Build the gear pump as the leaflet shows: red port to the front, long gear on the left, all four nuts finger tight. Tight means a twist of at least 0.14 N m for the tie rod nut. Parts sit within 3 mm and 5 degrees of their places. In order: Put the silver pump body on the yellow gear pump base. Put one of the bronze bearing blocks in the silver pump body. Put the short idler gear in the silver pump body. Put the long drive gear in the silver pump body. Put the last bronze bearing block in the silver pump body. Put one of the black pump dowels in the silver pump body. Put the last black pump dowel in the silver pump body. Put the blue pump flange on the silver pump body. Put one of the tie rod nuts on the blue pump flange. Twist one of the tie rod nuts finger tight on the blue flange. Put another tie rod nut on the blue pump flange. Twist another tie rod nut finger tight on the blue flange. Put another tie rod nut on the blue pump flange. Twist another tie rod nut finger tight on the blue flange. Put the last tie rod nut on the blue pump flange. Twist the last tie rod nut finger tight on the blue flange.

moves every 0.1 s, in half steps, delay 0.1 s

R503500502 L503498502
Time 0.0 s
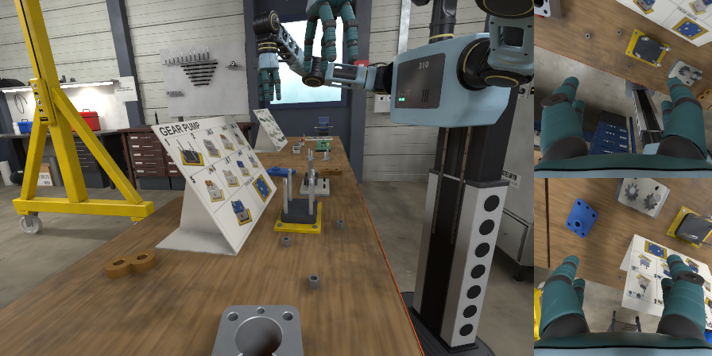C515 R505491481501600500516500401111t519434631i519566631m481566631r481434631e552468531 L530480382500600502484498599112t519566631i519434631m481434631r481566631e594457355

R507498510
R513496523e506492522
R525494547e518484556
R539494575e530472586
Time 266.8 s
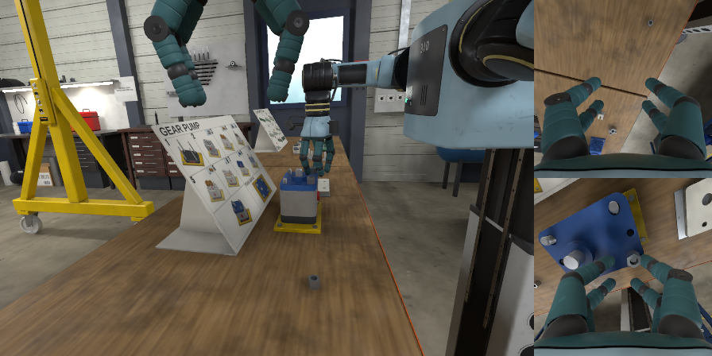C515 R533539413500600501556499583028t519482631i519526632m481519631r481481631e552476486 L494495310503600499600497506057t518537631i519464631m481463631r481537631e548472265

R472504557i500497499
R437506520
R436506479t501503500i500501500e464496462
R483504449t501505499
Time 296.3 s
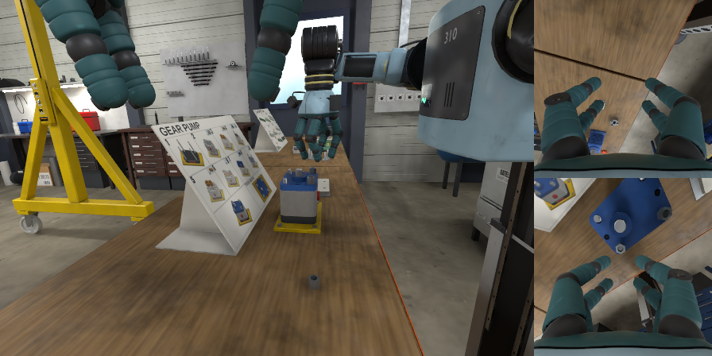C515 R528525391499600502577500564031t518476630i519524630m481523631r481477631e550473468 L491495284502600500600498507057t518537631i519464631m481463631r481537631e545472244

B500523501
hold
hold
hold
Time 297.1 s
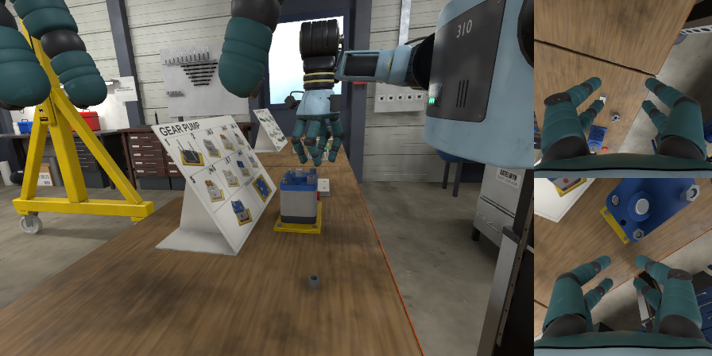C515 R526525384499600501576500564031t518476630i519524630m481523631r481477631e547473457 L489495277502600500600498507057t518537631i519464631m481463631r481537631e543472234

hold
hold
hold
hold
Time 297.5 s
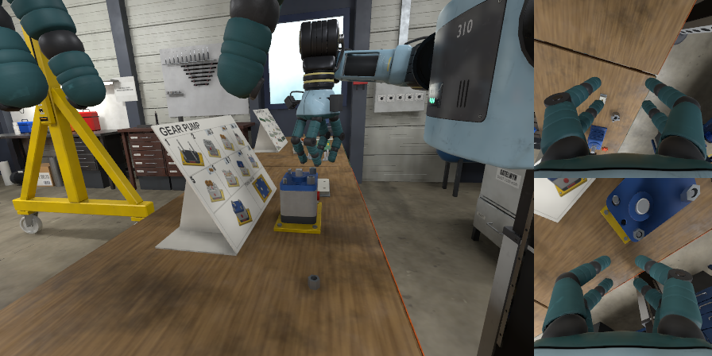C515 R526525385499600501577500564031t518476630i519524630m481523631r481477631e547473457 L489495278502600499600498507057t518537631i519464631m481463631r481537631e543472234

R501506488500496500500
R501514473500492500500
R497530448500482500500
R494544422500474500500
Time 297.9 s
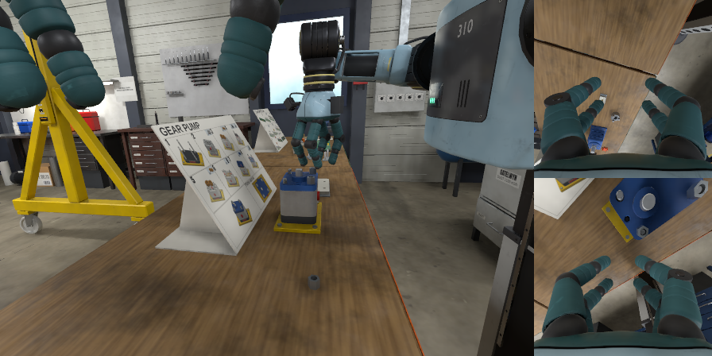C515 R526526382499600501575500566031t518476630i519524630m481523631r481477631e546473456 L489495277502600500600498507057t518537631i519464631m481463631r481537631e543472234

R492554406500468500500
R493556397499466502500
R494558392497468500500
R494560392496470502500
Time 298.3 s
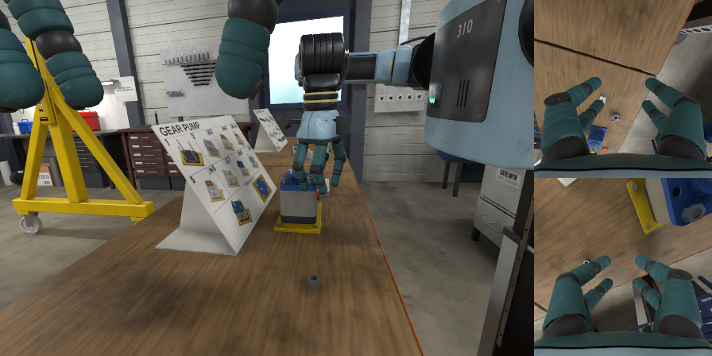C515 R524535366500600502562499579031t518476630i519523630m481523631r481477631e537476443 L489495277502600499600498507057t518537631i519464631m481463631r481537631e543472234

R491562393496472502500
R490560397498472503500
R489554409499472502500
R493546424497472500500
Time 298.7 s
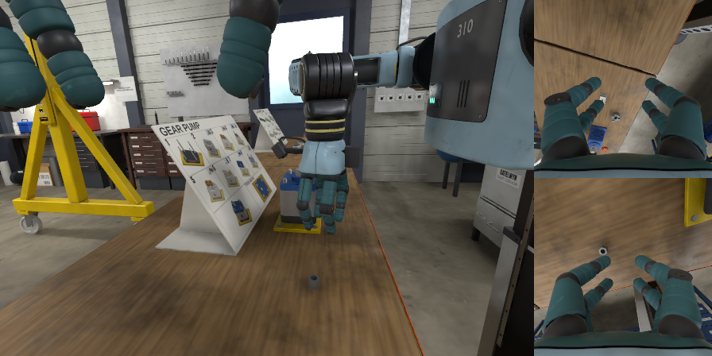C515 R522545348500600502548499588031t518476630i519523630m481523631r481477631e530482425 L489495277502600499600498507057t518537631i519464631m481463631r481537631e543472234

R496538449496478502500
R500534470496482502500
R501530486
R502526494
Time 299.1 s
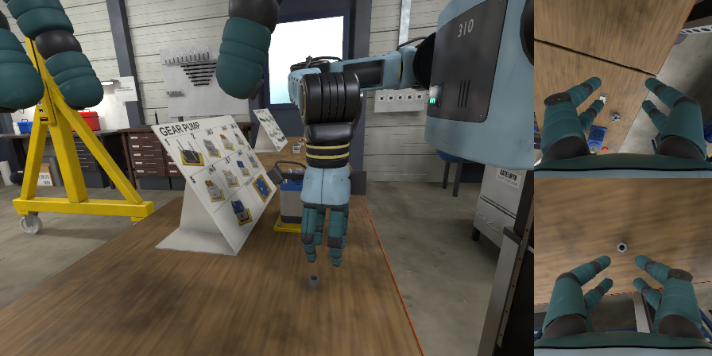C515 R521552339500600501536499593031t518476630i519523630m481523631r481477631e529486415 L489495277502600500600498507057t518537631i519464631m481463631r481537631e543472234

R501516498
hold
hold
R503500502
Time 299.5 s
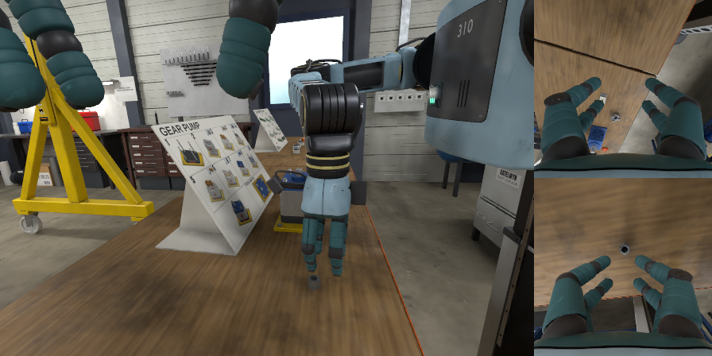C515 R521555338499600500535500594031t518476630i519523630m481523631r481477631e529488414 L489495277502600500600498507057t518537631i519464631m481463631r481537631e543472234

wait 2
R502514504
R501530506502502501500
R501548506
R504558505
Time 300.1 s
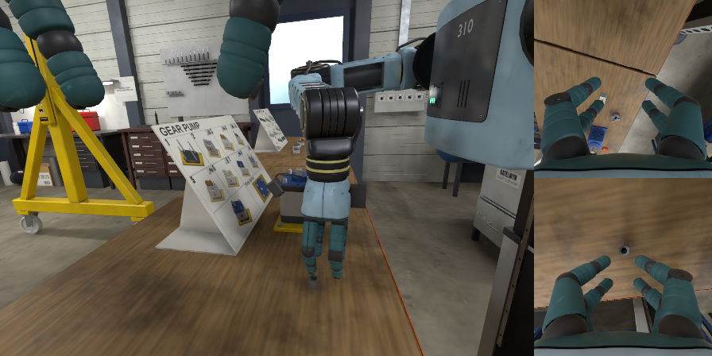C515 R521557339499600500535500594031t518476630i519523630m481523631r481477631e529489414 L489495277502600500600498507057t518537631i519464631m481463631r481537631e543472234

R504552505
R504538505
R503520502
hold
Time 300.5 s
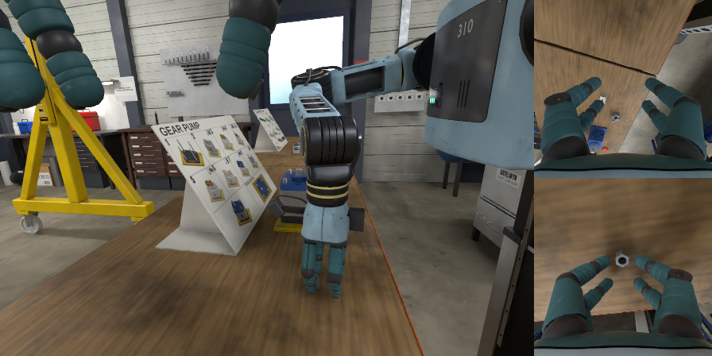C515 R521566339499600501536499593031t518476630i519523630m481523631r481477631e529493413 L489495277502600500600498507057t518537631i519464631m481463631r481537631e543472234

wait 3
Rr500499500
hold
hold
Rt500504500i500496500m500495500r500504500
hold
hold
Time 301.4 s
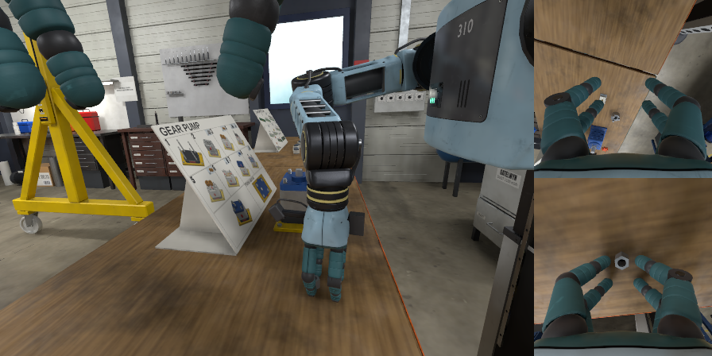C515 R521567339499600501536499593030t518477630i519523631m481523631r481477631e530493413 L489495277502600500600498507057t518537631i519464631m481463631r481537631e543472234

Rt500504500i500496500m500495500r500504500
Rm500495500r500504500
Rt500504500i500496500m500495500r500504500
Rt500504500m500495500r500504500
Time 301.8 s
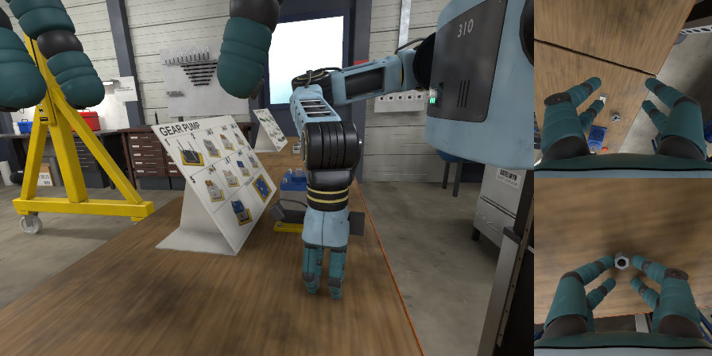C515 R521567339499600501536499593020t518482630i519518630m481518631r481482631e530493413 L489495277502600500600498507057t518537631i519464631m481463631r481537631e543472234

Ri500497500m500495500r500504500
Rt500504500i500496500m500495500r500504500
Rt500499500i500501500m500495500r500504500
Rm500495500r500504500
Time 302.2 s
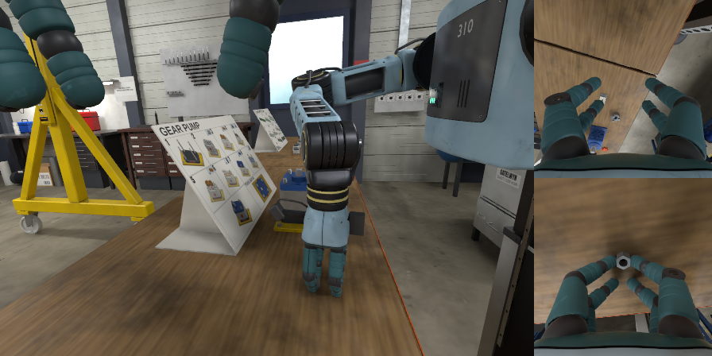C515 R521567339499600501536499593014t518485631i519516631m481513631r481486631e530493413 L489495277502600500600498507057t518537631i519464631m481463631r481537631e543472234

Rt500498500m500495500r500504500
Rm500495500r500504500
Rm500495500r500499500
Rt500505499i500492498m500493497r500507498
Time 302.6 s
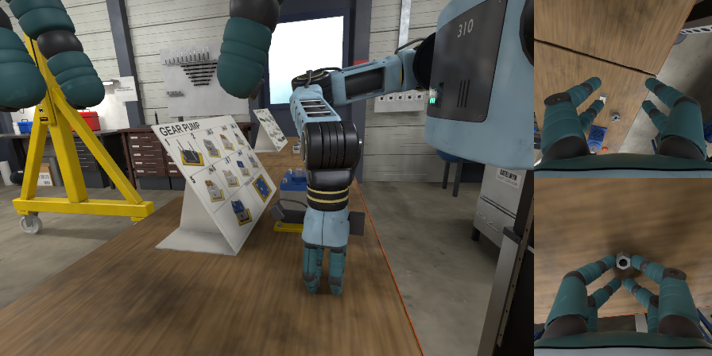C515 R521567339499600501536499593017t518484631i519517631m481507631r481491631e530493413 L489495277502600500600498507057t518537631i519464631m481463631r481537631e543472234

Rt500511496i500483494m500486492r500515493
Rt500515494i500477490m500481488r500522488
Ri500480491r500520489
Rt500514494i500480491m500482489
